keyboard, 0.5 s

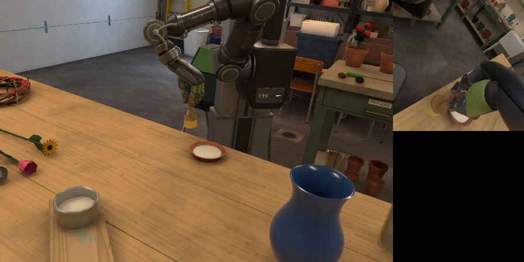R 8 339 911, -1 100 0, 99 1 -14, 8, tips 16 37 114, 25 62 113, 6 62 114, -11 57 112, -28 59 99. Camera 471, 3 44 90, 100 -7 0

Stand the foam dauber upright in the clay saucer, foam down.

> d47 s77 q6 x2 thumb 0 -3 1 index 0 1 1
